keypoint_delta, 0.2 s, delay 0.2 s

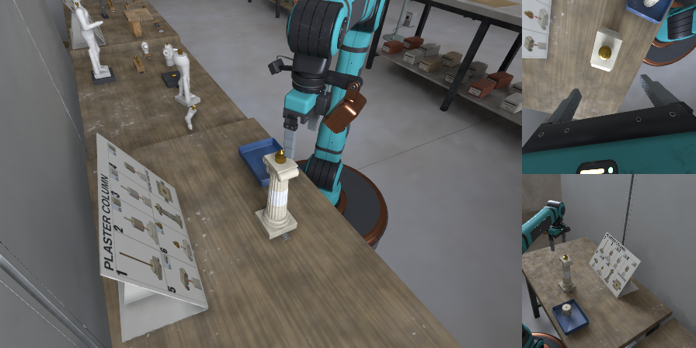R 95 385 531, 0 100 1, 52 0 86, 106. Camera 717, 1 68 73, 100 -2 0

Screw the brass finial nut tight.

R561486458498501497502501504
